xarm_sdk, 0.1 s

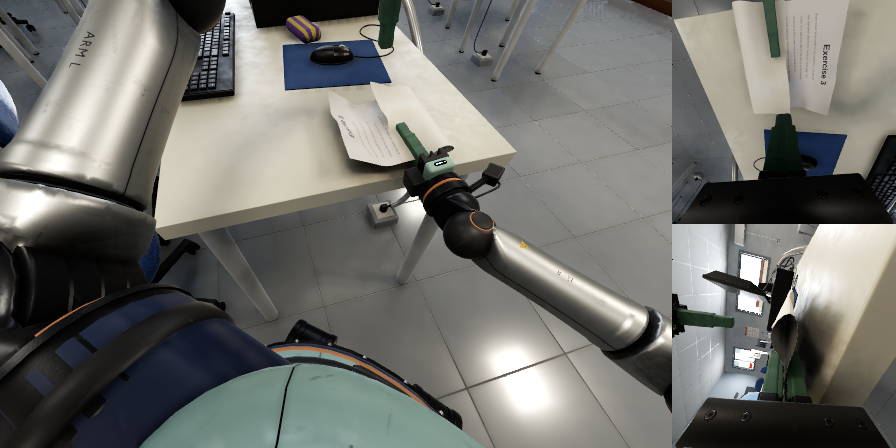R 523 133 767, 70 71 0, 9 -9 -99, 2. L 577 208 885, 12 2 -99, -69 72 -7, 0. Camera 102 35 1083, 49 27 -83, 49 -87 0
right.set_servo_cartesian([522.8, 133.1, 767.2, -90.1, -7.2, -44.8])
right.set_gripper_position(20)
left.set_servo_cartesian([576.6, 208.3, 885.4, -175.9, 5.6, -135.4])
left.set_gripper_position(0)

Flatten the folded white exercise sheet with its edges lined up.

right.set_servo_cartesian([522.9, 133.0, 767.1, -89.9, -7.5, -44.8])
right.set_gripper_position(44)
left.set_servo_cartesian([577.0, 208.4, 884.8, -175.9, 5.7, -135.4])
left.set_gripper_position(2)
